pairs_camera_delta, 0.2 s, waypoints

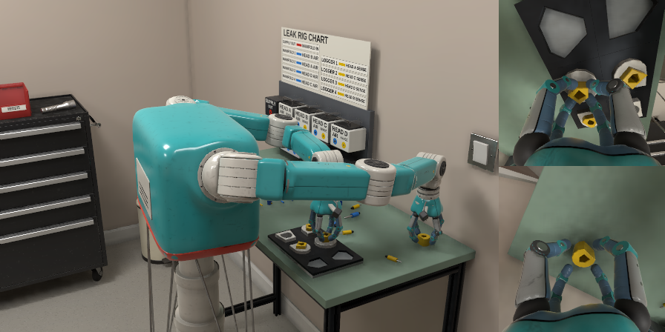R 497 198 1528, 6 93 37, -37 -32 87, 46, tips 0 -30 123, 30 0 123, 0 30 123, -30 0 123. L 211 194 1511, 1 94 33, -56 28 -78, 25, tips 0 18 123, 17 0 123, 0 -20 122, -15 0 123. Base. Camera 752, -2 -94 -35

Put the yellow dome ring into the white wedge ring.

R: position x=+0 y=+0 z=+0 grip=-1 thumb thumb_x=+0 thumb_y=+2 thumb_z=+0 index index_x=-2 index_y=+0 index_z=+0 middle middle_x=+0 middle_y=-2 middle_z=+0 ring ring_x=+2 ring_y=+0 ring_z=+0 | L: position x=+0 y=+0 z=+0 rotation rx=+0.0 ry=+0.0 rz=+0.0 grip=-15 thumb thumb_x=+0 thumb_y=-8 thumb_z=-4 index index_x=-14 index_y=+0 index_z=-7 middle middle_x=+2 middle_y=+13 middle_z=-6 ring ring_x=+14 ring_y=+0 ring_z=-8 | base forward=+0 left=+0 turn_left=+0.0
